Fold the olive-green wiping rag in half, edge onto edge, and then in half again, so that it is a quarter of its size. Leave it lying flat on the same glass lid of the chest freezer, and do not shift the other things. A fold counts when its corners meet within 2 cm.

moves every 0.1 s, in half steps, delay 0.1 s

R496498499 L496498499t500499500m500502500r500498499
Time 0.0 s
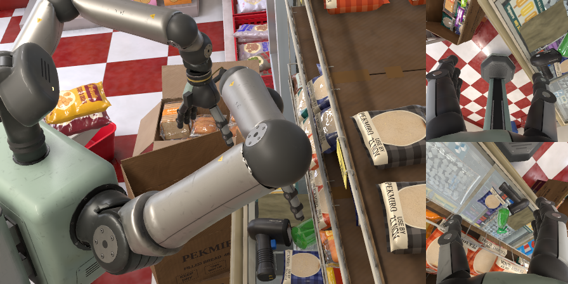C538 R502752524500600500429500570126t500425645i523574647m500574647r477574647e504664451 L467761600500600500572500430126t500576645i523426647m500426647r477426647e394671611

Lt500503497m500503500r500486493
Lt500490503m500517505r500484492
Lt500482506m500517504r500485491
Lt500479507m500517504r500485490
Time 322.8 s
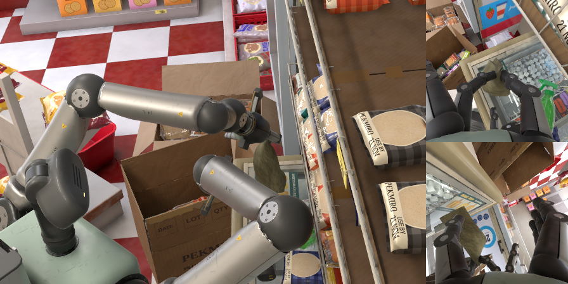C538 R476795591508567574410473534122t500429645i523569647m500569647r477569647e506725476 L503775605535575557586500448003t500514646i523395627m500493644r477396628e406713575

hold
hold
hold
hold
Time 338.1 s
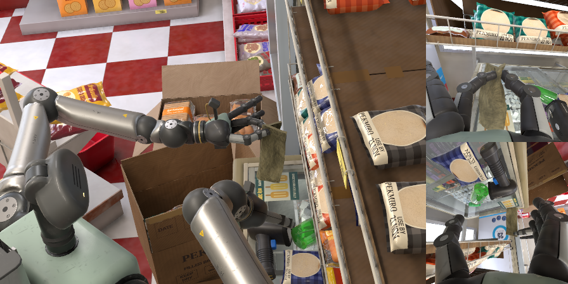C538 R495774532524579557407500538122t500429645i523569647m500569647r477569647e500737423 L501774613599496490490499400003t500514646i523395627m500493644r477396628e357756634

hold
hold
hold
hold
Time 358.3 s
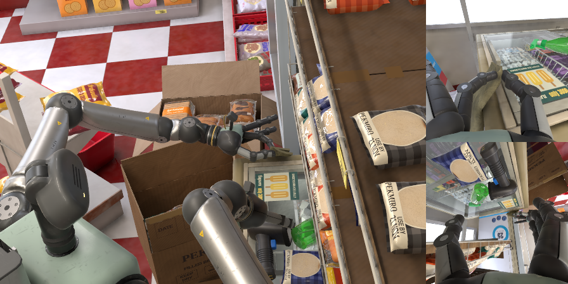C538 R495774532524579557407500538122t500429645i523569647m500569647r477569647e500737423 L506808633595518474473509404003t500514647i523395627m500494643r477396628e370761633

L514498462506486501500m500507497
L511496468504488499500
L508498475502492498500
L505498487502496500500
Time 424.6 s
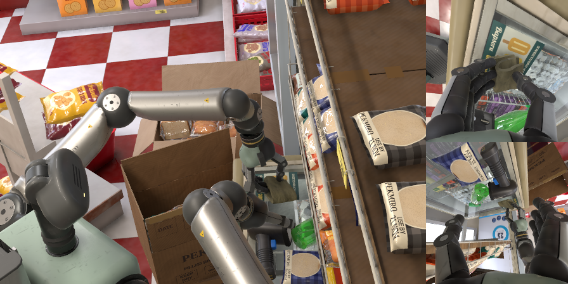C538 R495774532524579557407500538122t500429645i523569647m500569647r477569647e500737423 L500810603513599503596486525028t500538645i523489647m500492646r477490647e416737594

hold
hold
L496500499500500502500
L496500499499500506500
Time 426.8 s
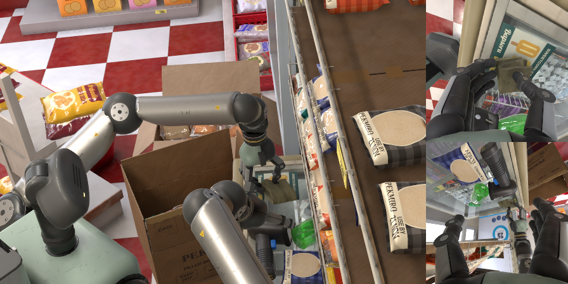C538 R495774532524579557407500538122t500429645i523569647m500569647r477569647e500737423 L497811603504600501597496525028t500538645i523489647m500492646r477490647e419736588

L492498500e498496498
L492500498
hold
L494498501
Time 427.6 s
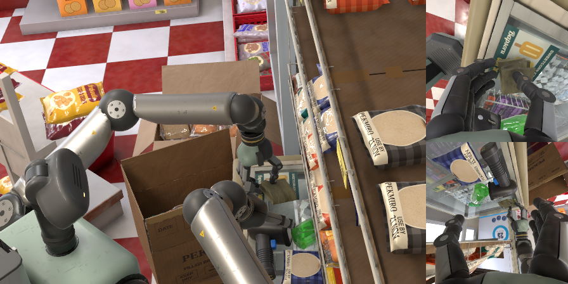C538 R495774532523579557407500538122t500429645i523569647m500569647r477569647e500736423 L496811603503600500597497525028t500538645i523489647m500492646r477490647e418734588

hold
hold
L498490502
L498482502502500498500
L498488500507504495500
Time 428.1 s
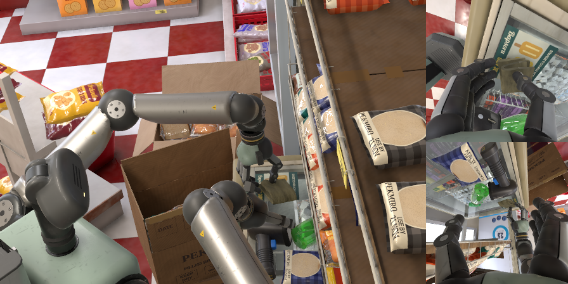C538 R495774532523579557407500538122t500429645i523569647m500569647r477569647e500737423 L496810603503600500597497525028t500538645i523489647m500492646r477490647e417733588

L496496499510508492500
L497502503512510492500
L498502502512512492500
L500504500512510490500
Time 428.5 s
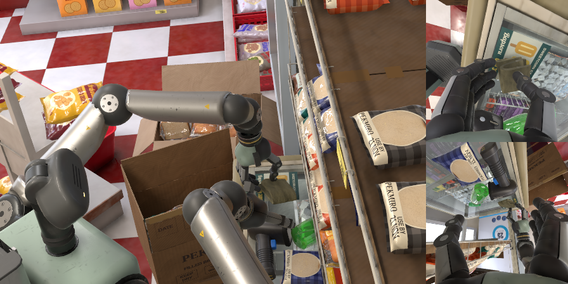C538 R495774532524579557407500538122t500429645i523569647m500569647r477569647e500736423 L496809603508599507598491520028t500538645i523489647m500492646r477490647e414731590

L500502500512510490500
L498502502512510490500
L498502502512510492500
L498502502507506495500
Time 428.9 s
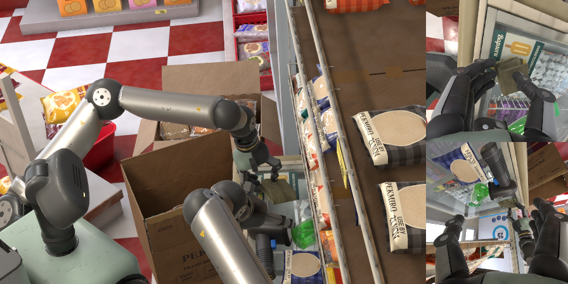C538 R495774532523579557407500538122t500429645i523569647m500569647r477569647e500737423 L496810604516597517598482510028t500538645i523489647m500492646r477490647e410728593

hold
hold
hold
Lt500512500
hold
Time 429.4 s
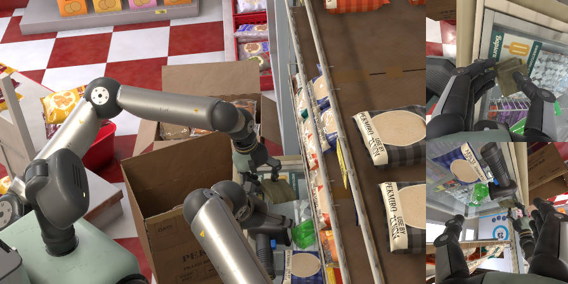C538 R495774532523579557407500538122t500429645i523569647m500569647r477569647e500737423 L496810604517597518598481508028t500538645i523489647m500492646r477490647e409728593

hold
hold
hold
hold
hold
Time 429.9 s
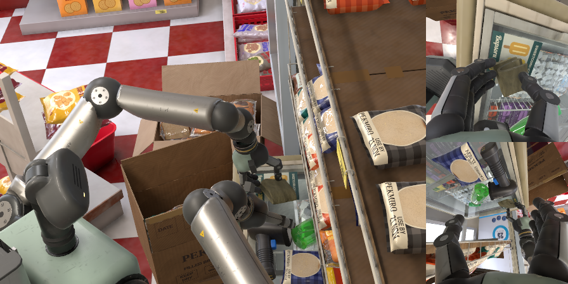C538 R495774532524579557407500538122t500429645i523569647m500569647r477569647e500737423 L496810604517597518598481508040t500549645i523489647m500492646r477490647e409728593

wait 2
Lr500508497
hold
Lr500507497
Lr500504498
Lr500503498
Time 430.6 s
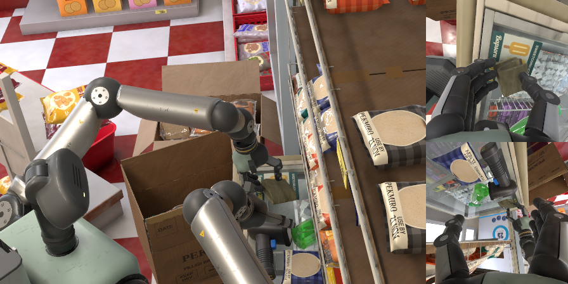C538 R495774532524579557407500538122t500429645i523569647m500569647r477569647e500737423 L496810604517597518598481508040t500549645i523489647m500492646r477498644e409728593

Lr500502498
Lr500502498
hold
Lr500502498
hold
Lr500502498
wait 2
L498502500502500500500
L496508499502500502500
L497510497503498503500
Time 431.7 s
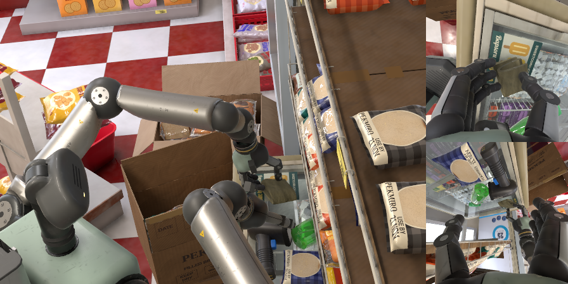C538 R495774532524579557407500538122t500429645i523569647m500569647r477569647e500737423 L496810604517597519598481508040t500549645i523489647m500492646r477502639e410728593

L498510500503498503500
L498510500503500503500
L496508499502500502500
L496504499
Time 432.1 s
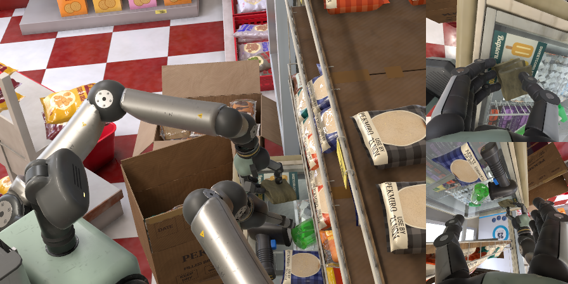C538 R495774532523579557407500538122t500429645i523569647m500569647r477569647e500737423 L496813604514597521598484508040t500549645i523489647m500492646r477502639e412729592

hold
hold
hold
Lt500492500
hold
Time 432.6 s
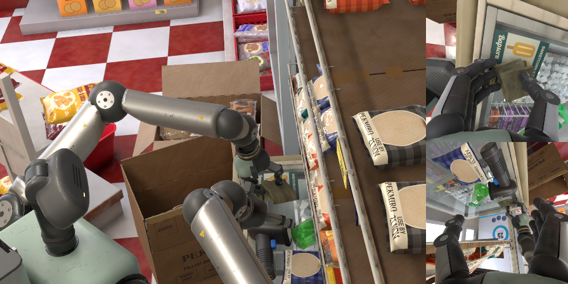C538 R495774532524579557407500538122t500429645i523569647m500569647r477569647e500736423 L496814604514597521598484508040t500549645i523489647m500492646r477502639e412729592

hold
hold
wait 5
Lt500507500
hold
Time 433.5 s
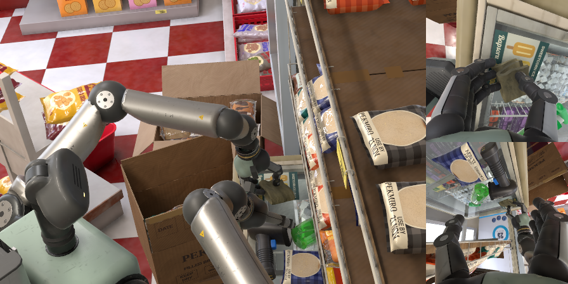C538 R495774532524579557407500538122t500429645i523569647m500569647r477569647e500736423 L496814604514597521598484508033t500542645i523489647m500492646r477502639e412729592

hold
hold
hold
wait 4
L496492499
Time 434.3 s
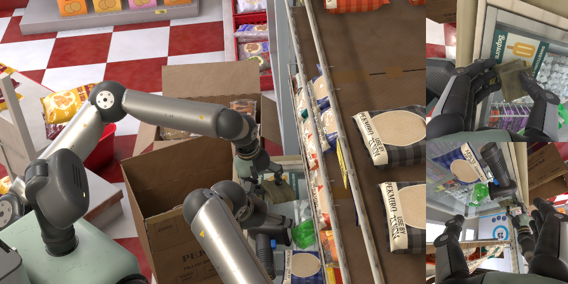C538 R495774532524579557407500538122t500429645i523569647m500569647r477569647e500736423 L496814604514597521598484508039t500549645i523489647m500492646r477502639e412729592

L496486499
L496484499
L496486499
L496486499
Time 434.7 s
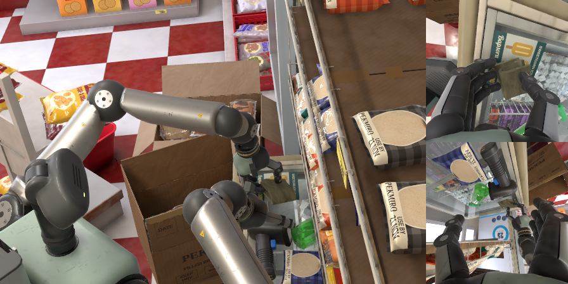C538 R495774532524579557407500538122t500429645i523569647m500569647r477569647e500736423 L496812604514597521598484508039t500549645i523489647m500492646r477502639e412728591

L496486499
L496490499
hold
hold
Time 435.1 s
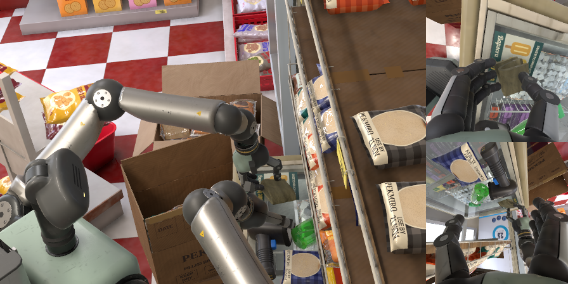C538 R495774532524579557407500538122t500429645i523569647m500569647r477569647e500736423 L496809603514597521598484508039t500549645i523489647m500492646r477502639e411727590

hold
Lt500506500i500497500m500497500r500493504
hold
Lt500506500m500497500r500493504
Lt500505500i500497499m500497499r500494502
Lt500505500i500497499m500497499r500495501
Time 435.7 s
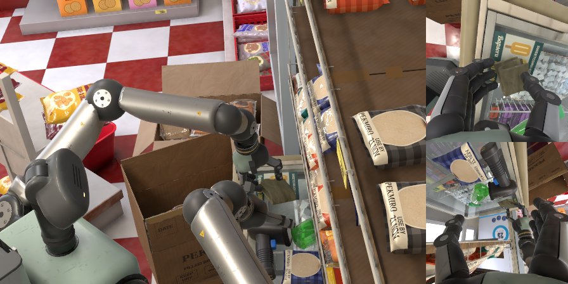C538 R495774532524579557407500538122t500429645i523569647m500569647r477569647e500736423 L496809603514597521598484508047t500554645i523486647m500489646r477496643e411727590

Li500497499m500497499r500495501
Lt500504500i500496500m500496500r500495501
Lt500504500i500495500m500495500r500495501
Lt500504500i500495501m500495501r500495501
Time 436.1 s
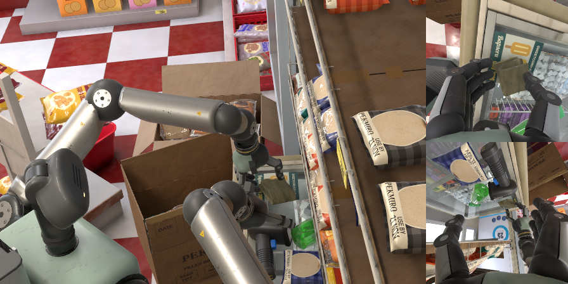C538 R495774532524579557407500538122t500429645i523569647m500569647r477569647e500736423 L496810603514597521598484508055t500558646i523483646m500486645r477490644e411727590

Lt500504500i500495501m500495501r500494501
Lt500504500i500494501m500494501r500494501
Lt500504500i500495500m500495500r500494501
L498498502500500502500t500504500i500495500m500495500r500494501
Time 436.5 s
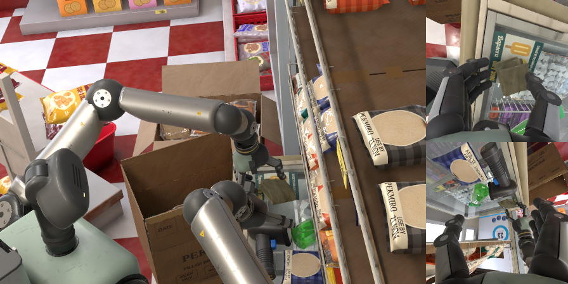C538 R495774532524579557407500538122t500429645i523569647m500569647r477569647e500736423 L496810603514597521598484508064t500562646i523478647m500481646r477485646e411727590

L503498507497504505500t500504500i500495500m500495500r500494501
L508496510494506511500t500504499i500495500m500494500r500495500
L510496512493506513500t500504499i500495500m500494500r500495500
L510494510491508512500t500504499i500495500m500494500r500495500
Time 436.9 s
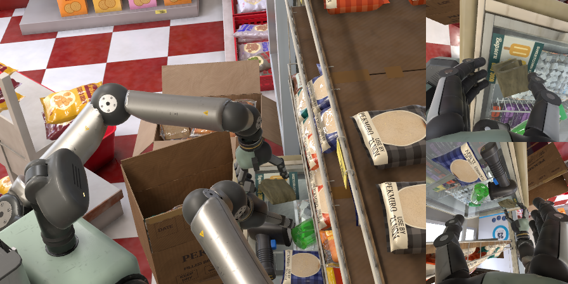C538 R495774532524579557407500538122t500429645i523569647m500569647r477569647e500736423 L497809605509598518599490506076t500567645i523471647m500474646r477478646e414729588

L510496512491508512500m500494500r500494500
L510494510493506513500t500503500r500494500
L507498506494504509500t500503500r500494500
L505504503497504503500r500495500
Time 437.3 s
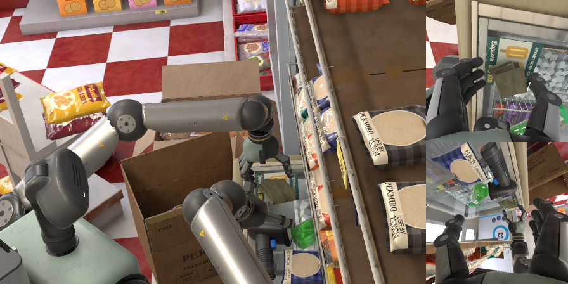C538 R495774532524579557407500538122t500429645i523569647m500569647r477569647e500736423 L500809607500599511600500501085t500571645i523467647m500468646r477471646e423735579

L501516504500502502500
L499522504
L498516502500500500500
hold
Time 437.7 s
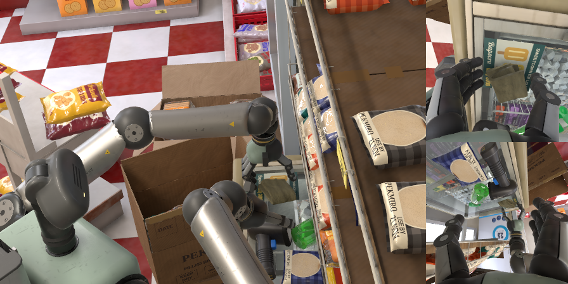C538 R495774532524579557407500538122t500429645i523569647m500569647r477569647e500736423 L500812608498599510600502500088t500573645i523467647m500467646r477468646e426739577

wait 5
L496498501
hold
hold
hold
Lt500496500m500505501r500505501
hold
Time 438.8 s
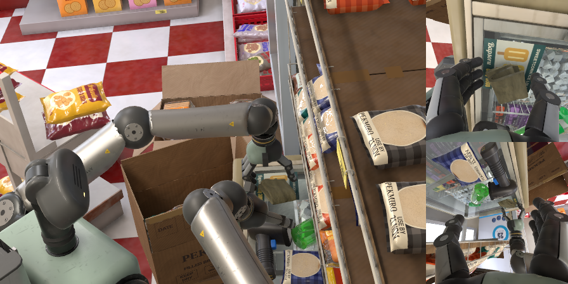C538 R495774532523579557407500538122t500429645i523569647m500569647r477569647e500736423 L500812608499599510600502500088t500573645i523467647m500467646r477467646e426739577

Lm500505500r500505500
Lt500495500m500506500r500506500
Lt500495500r500506499
Lm500503500
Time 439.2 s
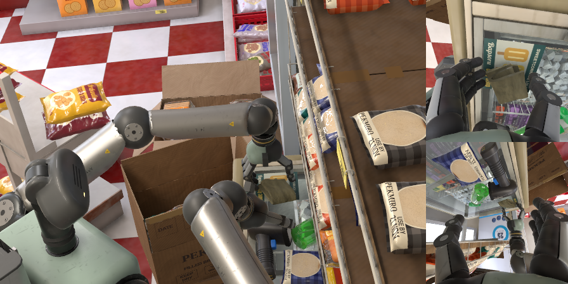C538 R495774532523579557407500538122t500429645i523569647m500569647r477569647e500736423 L500812608499599510600502500078t500568645i523467647m500472647r477473647e426739577

hold
Lr500501500
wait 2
L496500499
L494502499
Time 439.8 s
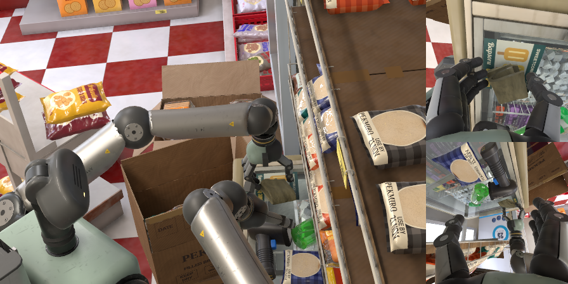C538 R495774532524579557407500538122t500429645i523569647m500569647r477569647e500736423 L500812608499599510600502500071t500564645i523467647m500475647r477477646e426739577

L494504499
L496504499
hold
hold
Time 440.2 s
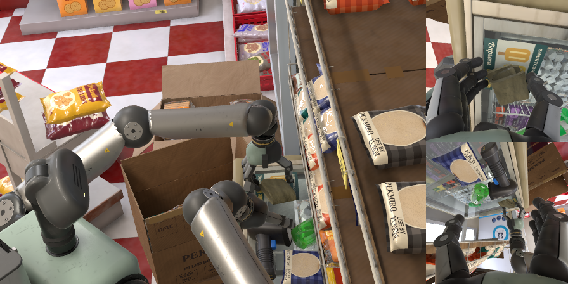C538 R495774532524579557407500538122t500429645i523569647m500569647r477569647e500736423 L500813608498599510600502500071t500564645i523467647m500475647r477477646e426739578

hold
Lt500490501
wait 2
Lt500492500
Lt500493500
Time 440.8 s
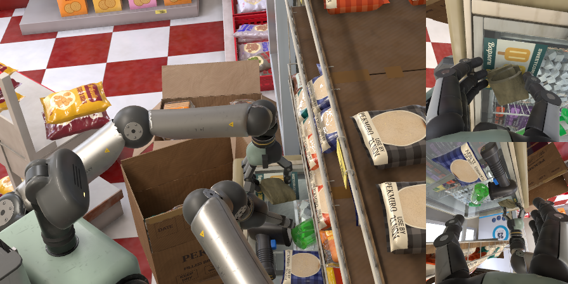C538 R495774532524579557407500538122t500429645i523569647m500569647r477569647e500736423 L500813608499599510600502500063t500556646i523467647m500475647r477477646e426739578

Lt500494499
Lt500495499
hold
hold
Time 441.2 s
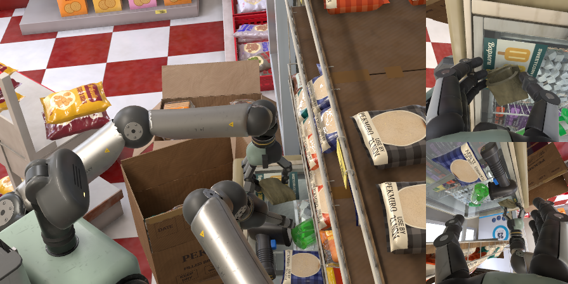C538 R495774532524579557407500538122t500429645i523569647m500569647r477569647e500736423 L500813608499599510600502500057t500550645i523467647m500475647r477477646e426739578

hold
hold
Lt500507500
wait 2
Lt500506500
